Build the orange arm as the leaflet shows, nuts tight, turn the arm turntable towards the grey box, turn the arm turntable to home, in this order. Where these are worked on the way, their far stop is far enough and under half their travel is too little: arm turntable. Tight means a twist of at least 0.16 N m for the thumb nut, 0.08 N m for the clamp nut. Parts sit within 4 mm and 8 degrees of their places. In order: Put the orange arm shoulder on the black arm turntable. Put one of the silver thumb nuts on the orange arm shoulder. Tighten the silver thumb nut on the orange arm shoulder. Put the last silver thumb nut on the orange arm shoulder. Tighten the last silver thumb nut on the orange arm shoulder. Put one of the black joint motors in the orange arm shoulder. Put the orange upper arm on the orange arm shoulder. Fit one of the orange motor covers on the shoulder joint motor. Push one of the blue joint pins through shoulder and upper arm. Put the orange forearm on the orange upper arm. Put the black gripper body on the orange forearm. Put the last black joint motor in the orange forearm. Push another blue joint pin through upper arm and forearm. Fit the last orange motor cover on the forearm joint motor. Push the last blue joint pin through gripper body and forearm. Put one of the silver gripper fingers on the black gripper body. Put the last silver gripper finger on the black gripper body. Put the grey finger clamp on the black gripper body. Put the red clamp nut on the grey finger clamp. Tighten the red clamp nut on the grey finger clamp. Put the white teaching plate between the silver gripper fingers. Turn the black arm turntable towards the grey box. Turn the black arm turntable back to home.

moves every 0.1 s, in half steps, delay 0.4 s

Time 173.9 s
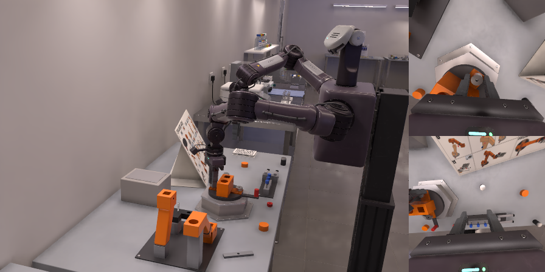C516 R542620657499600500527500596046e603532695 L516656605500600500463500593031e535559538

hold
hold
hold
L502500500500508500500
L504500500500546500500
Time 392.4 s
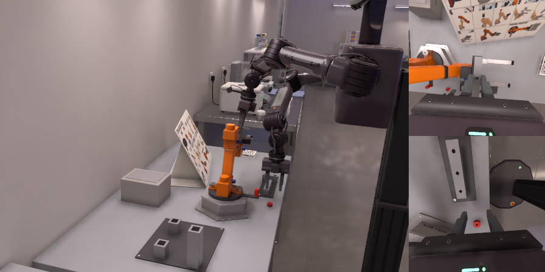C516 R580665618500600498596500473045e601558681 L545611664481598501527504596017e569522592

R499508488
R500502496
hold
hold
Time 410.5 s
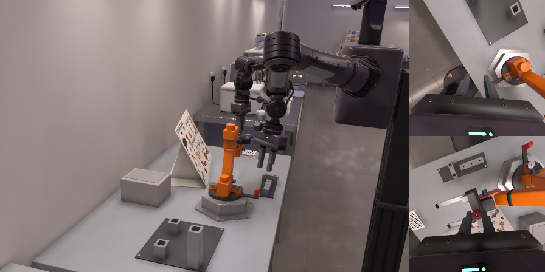C516 R545614664499600496451496413022e610532700 L559621564486598488437500577032e556514510

hold
hold
hold
hold
hold
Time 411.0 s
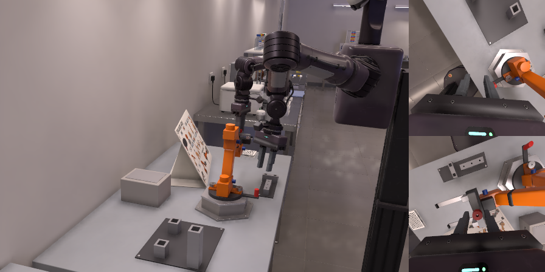C516 R545615664499600496451496413035e610532700 L559621564486598488437500577032e556514510

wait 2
R502498500500486500500
R502498500500462502500
R502498500502446504500
R504498500502440502500
R504498500500440502500
R502498498500440502500
R502500500502440502500
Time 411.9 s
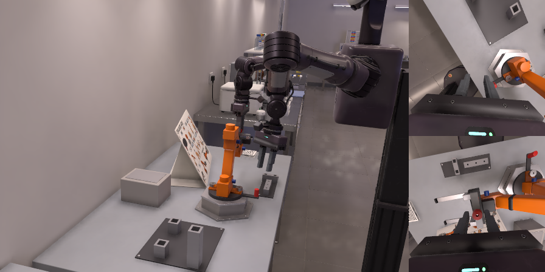C516 R545615664499600496469496405035e610532700 L559621564486598488436500577032e556514510

R502498500502442504500
R504498500500442504500
R504500500500440502500
R504498500502440502500
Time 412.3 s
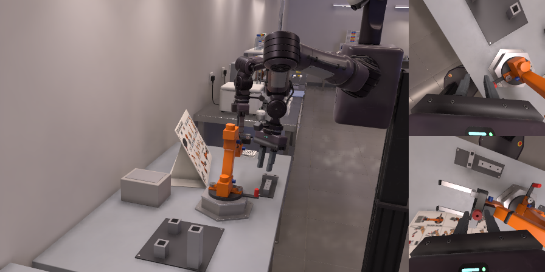C516 R545614664499600496516496401035e610530700 L559621564486598488437500577032e556514510

R502498498502440502500
R502500498502440502500
R502498498500442502500
R504498500500442504500
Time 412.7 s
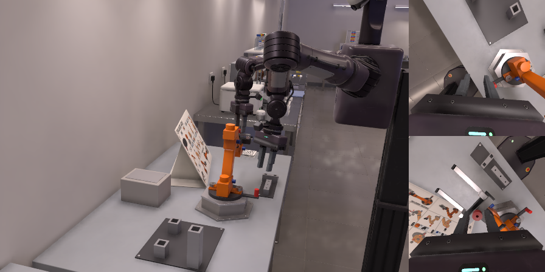C516 R545615663499600496558497419035e610529700 L559621564486598488437500577032e556514510

R504498500502440504500
R502498500502440502500
R502498500500440502500
R502500500500442502500
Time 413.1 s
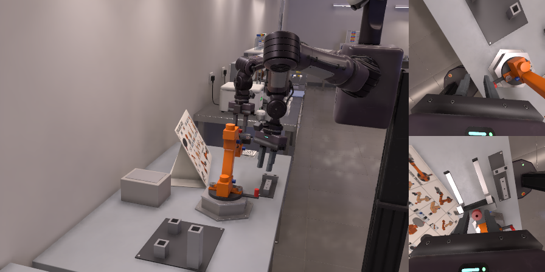C516 R545614663499600496588499453035e610527699 L559621564486598488436500577032e556514510

R502498500502442502500
R504498500502440504500
R504498498500440504500
R504498500500442502500
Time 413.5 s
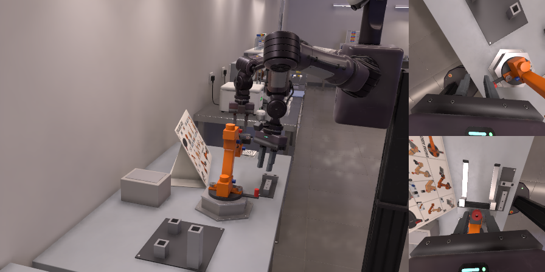C516 R545614663499600496600501498035e610525699 L559621564486598488437500577032e556514510

R502498500502442502500
R502500500502440502500
R502500500500440502500
R502498500500440504500
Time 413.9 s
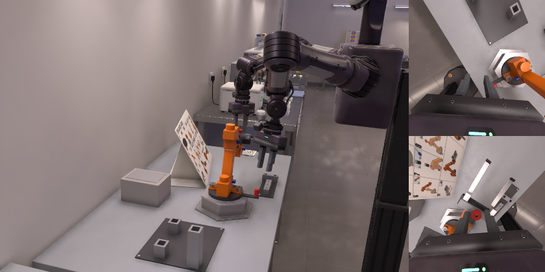C516 R546614663498600496590503543035e610523698 L559621564486598488437500577032e556514510

R502498500502454504500
R504498500500480502500
R504498500500496500500
hold
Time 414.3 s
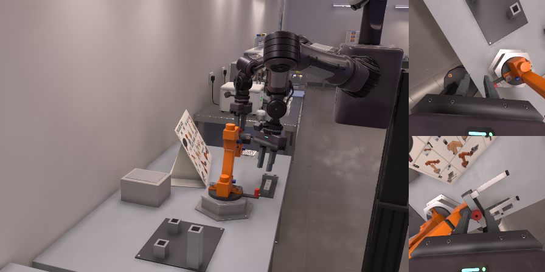C516 R546615663499600496561504579035e609520697 L559621564486598488437500577032e556514510

hold
hold
hold
hold
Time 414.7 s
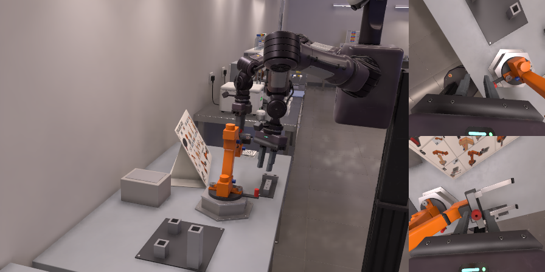C516 R546614663498600496548504587035e610519697 L559621564486598488437500577032e556514510

R504500500500500500496
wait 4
R502498500500500500496
hold
R504498500500500500496
hold
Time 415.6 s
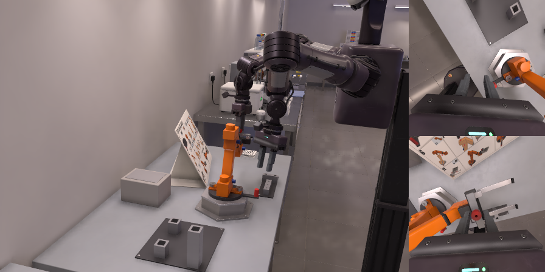C516 R546615663498600496549504587031e609519697 L559621564486598488437500577032e556514510

R504498500500500500496
hold
R504498500500500500496
hold
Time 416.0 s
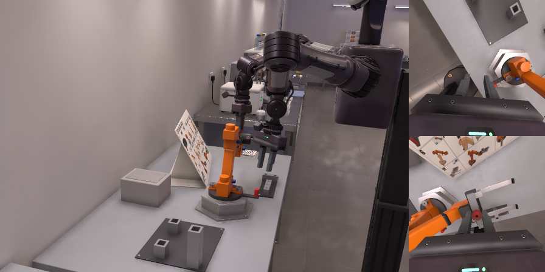C516 R546615663498600496549504587023e609519697 L559621564486598488436500577032e556514510

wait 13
R502500502500518500500
R502500502500550498500
R502498500498570498500
R502498500498576498500
R502498500498578498500
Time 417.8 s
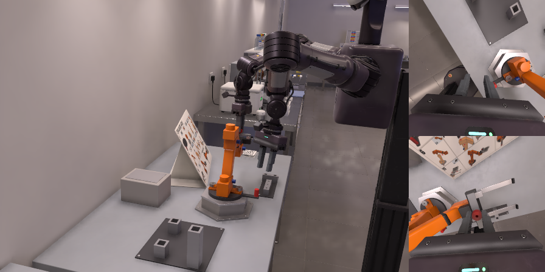C516 R546615663498600496550504586022e609519697 L559621564486598488437500577032e556514510

R502500502500578498500
R502500502500576498500
R504498500498576498500
R504498500498578498500
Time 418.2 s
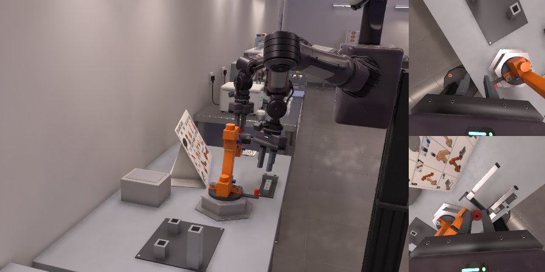C516 R546615663499600496587503549022e610523698 L559621564486598488437500577032e556514510

R502498500498576498500
R502500502498576498500
R504500502500578498500
R504498502500578496500
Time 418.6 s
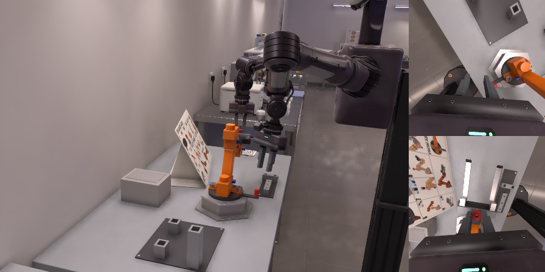C516 R545615663499600496600501491022e610527699 L559621564486598488437500577032e556514510

R502498502500576496500
R502500502500576498500
R504500500500576498500
R504500500500578498500
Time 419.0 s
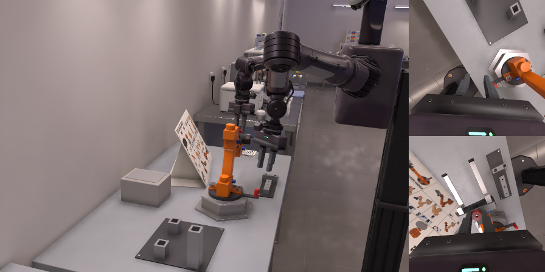C516 R545615663499600496577498436022e611531700 L559621564486598488436500577032e556514510

R504498500500578498500
R504498502500576498500
R504500502498576498500
R504500500498576498500
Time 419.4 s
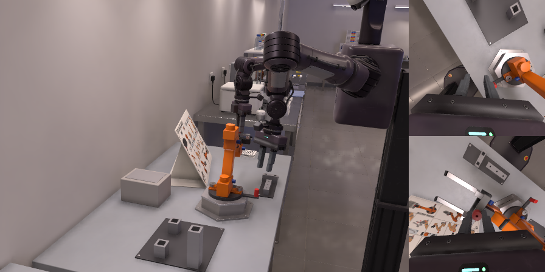C516 R545615663499600496528496404022e611534700 L559621564486598488436500577032e556514510

R504498500500560498500
R502498500500528498500
hold
hold
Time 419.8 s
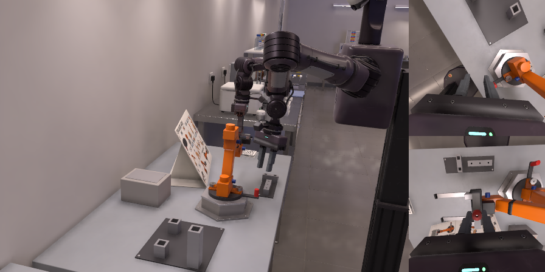C516 R545615664499600495469495405022e611537700 L559621564486598488436500577032e556514510

hold
R504498500500500500515
R504498500500500500513
hold
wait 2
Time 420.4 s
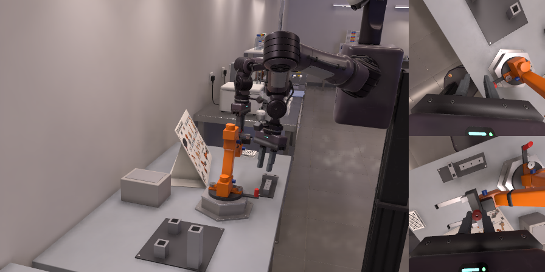C516 R545615664499600496451496413022e611536700 L559621564486598488437500577032e556514510

hold
hold
hold
hold
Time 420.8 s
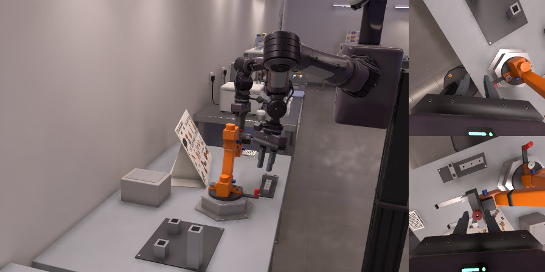C516 R545615664499600496451496413036e611536700 L559621564486598488437500577032e556514510

R502500500
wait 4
R504498500500486502500
R504498500500462502500
R502498500502446502500
R502498500502440502500
R502498498500440502500
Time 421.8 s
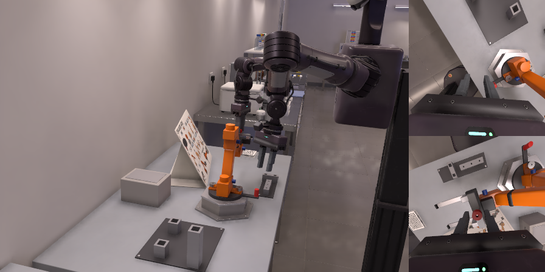C516 R545615664499600496451496413035e610536700 L559621564486598488436500577032e556514510

R504498500500442502500
R504500500502442502500
R502500500502440504500
R502498498500440504500
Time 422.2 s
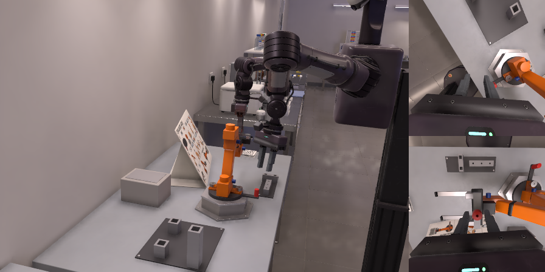C516 R545615664499600496486496401035e610535700 L559621564486598488436500577032e556514510

R504498500500440502500
R504498500502440502500
R502498500502440502500
R502498500502442502500
